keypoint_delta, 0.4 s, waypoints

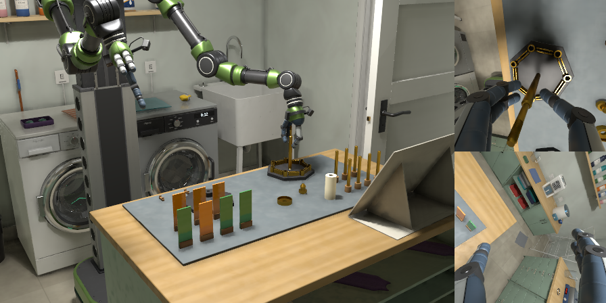R -241 244 1239, 40 59 -70, -7 -74 -67, 126, tips 0 -75 146, 12 74 147, -12 74 147. L 238 582 1812, -9 98 19, 41 21 -89, 30, tips 0 24 145, 12 -23 146, -12 -23 146. Base. Camera 1573, -1 32 95, 100 2 0

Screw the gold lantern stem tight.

R500500500500500500500500500i500500500m500500500 L499503500503501495500500503t500499499i500500500m500500500 B500500500
